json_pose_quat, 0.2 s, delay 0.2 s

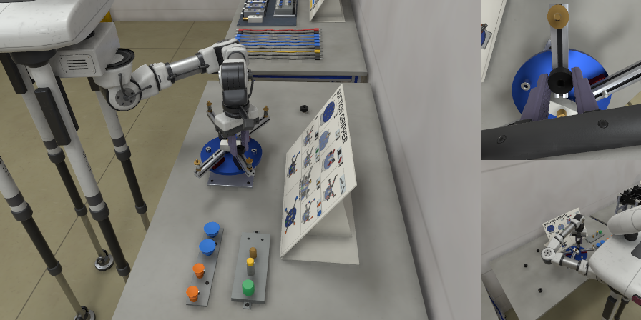R 604 -191 147, 1 -1 -100, -81 -58 0, 27. Base. Camera 661 -1060 820, -5 77 -63, 100 2 -5
{"arm": {"position": [0.604, -0.191, 0.147], "rotation": [0.001, 0.890, -0.456, 0.005], "gripper": 0.027}, "base": [0.000, 0.000, 0.000]}

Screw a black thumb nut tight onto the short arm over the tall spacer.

{"arm": {"rotation": [0.001, 0.880, -0.475, 0.005], "gripper": 0.042}}
